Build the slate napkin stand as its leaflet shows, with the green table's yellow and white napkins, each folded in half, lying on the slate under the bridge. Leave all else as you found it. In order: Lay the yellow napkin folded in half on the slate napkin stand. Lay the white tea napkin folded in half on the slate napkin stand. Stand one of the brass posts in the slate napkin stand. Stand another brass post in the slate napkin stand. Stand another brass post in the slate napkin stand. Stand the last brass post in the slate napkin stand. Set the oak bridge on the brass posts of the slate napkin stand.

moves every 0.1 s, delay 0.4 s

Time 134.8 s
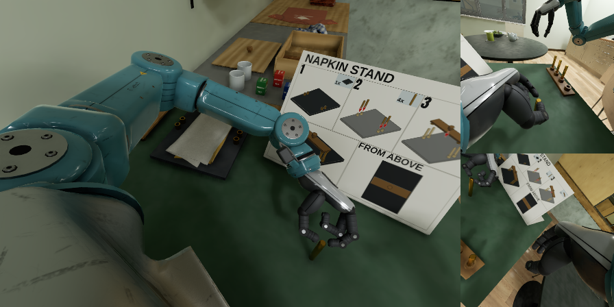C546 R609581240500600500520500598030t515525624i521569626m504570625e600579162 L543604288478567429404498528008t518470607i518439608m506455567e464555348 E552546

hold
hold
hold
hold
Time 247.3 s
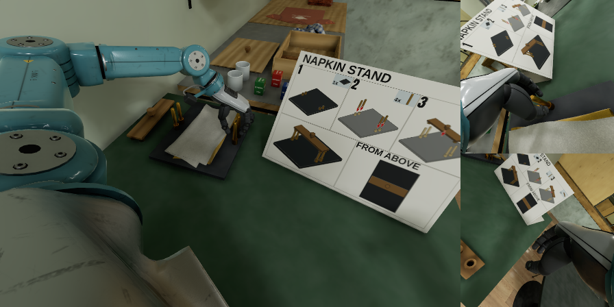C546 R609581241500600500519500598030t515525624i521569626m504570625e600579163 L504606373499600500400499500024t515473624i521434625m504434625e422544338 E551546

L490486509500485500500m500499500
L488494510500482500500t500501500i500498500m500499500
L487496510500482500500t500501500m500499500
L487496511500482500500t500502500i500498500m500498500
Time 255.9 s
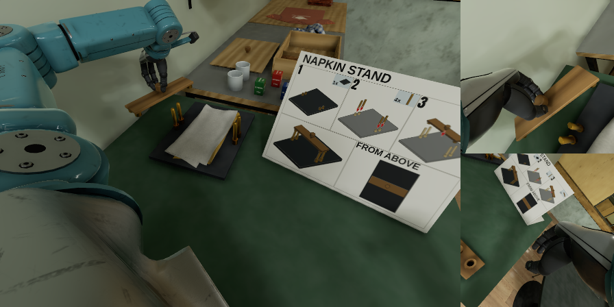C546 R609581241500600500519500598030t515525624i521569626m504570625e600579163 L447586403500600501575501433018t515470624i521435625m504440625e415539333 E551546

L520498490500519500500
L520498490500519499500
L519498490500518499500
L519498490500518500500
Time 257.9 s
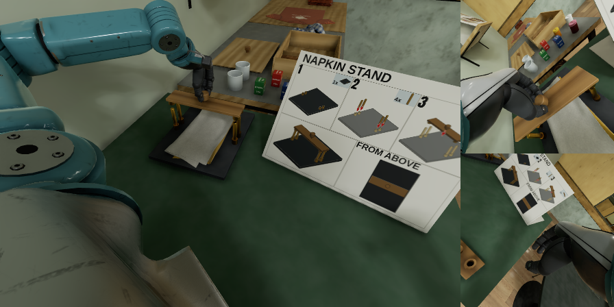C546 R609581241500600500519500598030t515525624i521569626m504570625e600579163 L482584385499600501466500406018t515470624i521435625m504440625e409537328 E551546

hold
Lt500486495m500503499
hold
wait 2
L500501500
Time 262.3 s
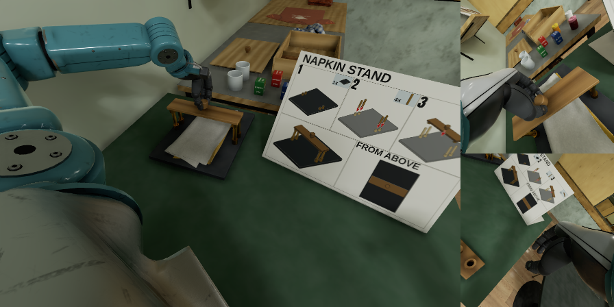C546 R609581241500600500519500598030t515525624i521569626m504570625e600579163 L481591385503600498467499406017t515470623i521435625m504440625e408537327 E551546

hold
hold
L500500500
hold
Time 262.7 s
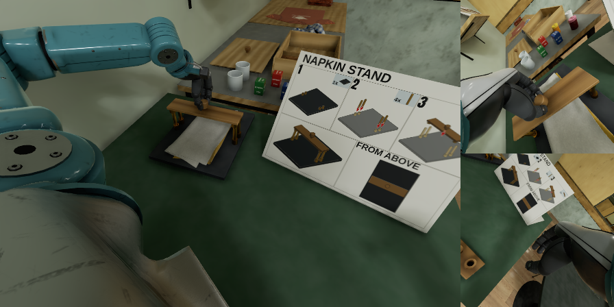C546 R609581241500600500519500598030t515525624i521569626m504570625e600579163 L481591385503600498467499406017t515470623i521435625m504440625e408537327 E551546

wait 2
Lt501490498i500508498m500502500
Lt500497500i500502500m500501500
Lt500501500i500499500m500499500
Li500498500m500498500
Lt500502500i500498500m500498500
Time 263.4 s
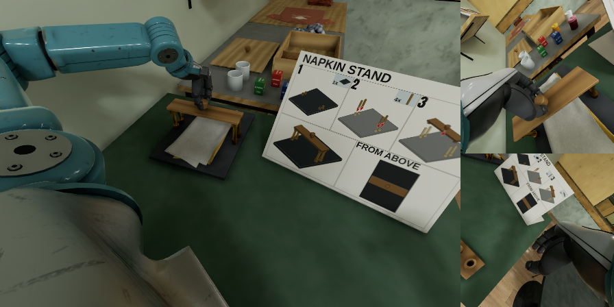C546 R609581241500600500519500598030t515525624i521569626m504570625e600579163 L481591385503600498467498406018t515470623i521435625m504440625e408537327 E551546

Lt500502500i500498500m500497500
Lt500507500i500494500m500492500
Lt500511500i500490500m500486500
Lt500509500i500492500
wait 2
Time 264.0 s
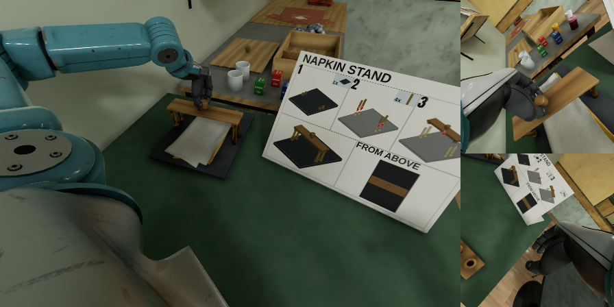C546 R609581241500600500519500598030t515525624i521569626m504570625e600579163 L481591385503600497467498406023t515473624i521433626m504437625e408537327 E551546

hold
L500498500
L500490500
L500481499
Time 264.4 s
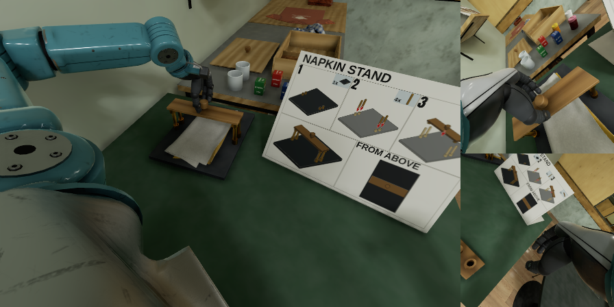C546 R609581241500600500519500598030t515525624i521569626m504570625e600579163 L481591385503600497467498406044t515482624i521423626m504424625e408537327 E551546

L499473496
L497468491
L495467485
L493470481
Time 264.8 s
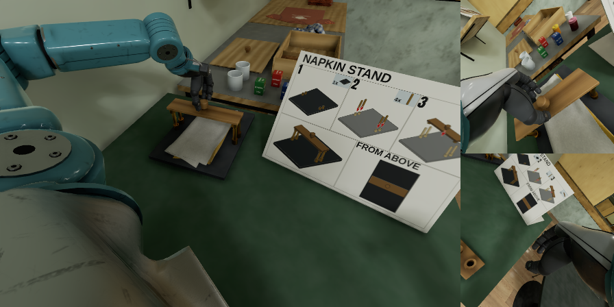C546 R609581241500600500519500598030t515525624i521569626m504570625e600579163 L481588385503600497467498406045t515483624i521423626m504423625e408537327 E551546

L494476482
L496483487
L498491494
hold
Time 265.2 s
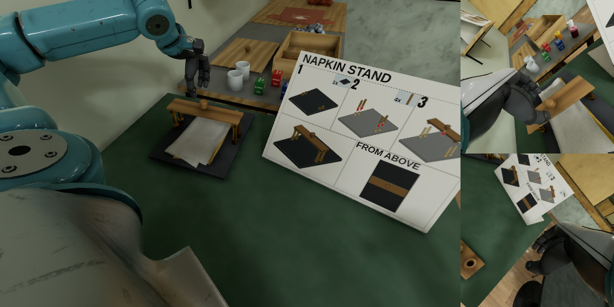C546 R609581241500600500519500598030t515525624i521569626m504570625e600579163 L480575380503600498467499406045t515483624i521423626m504423625e406536325 E551546

hold
hold
hold
hold
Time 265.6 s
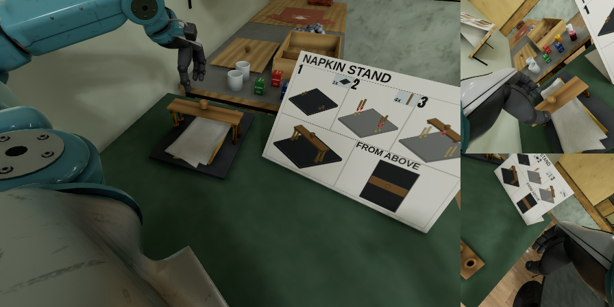C546 R609581241500600500519500598030t515525624i521569626m504570625e600579163 L478569376503600498467499406045t515483624i521423626m504423625e404535322 E551546

hold
hold
hold
hold
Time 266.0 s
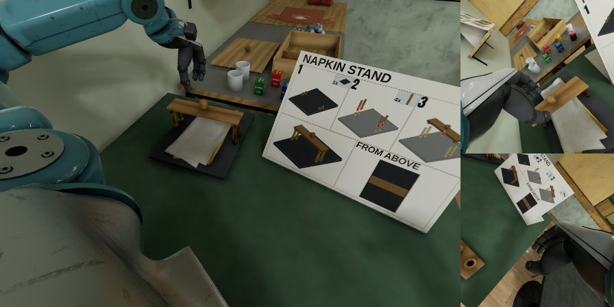C546 R609581241500600500519500598030t515525624i521569626m504570625e600579163 L478569376503600497467498406045t515483624i521423626m504423625e404535322 E551546

hold
hold
hold
hold
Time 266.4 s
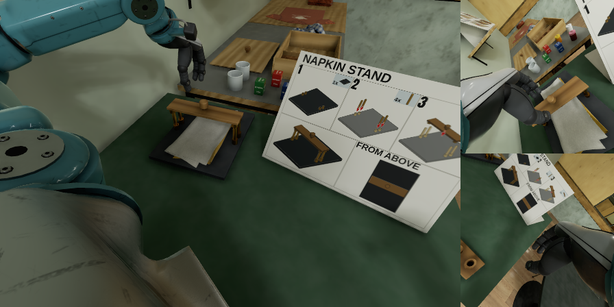C546 R609581241500600500519500598030t515525624i521569626m504570625e600579163 L478569376503600497467498406045t515483624i521423626m504423625e404535322 E551546

done
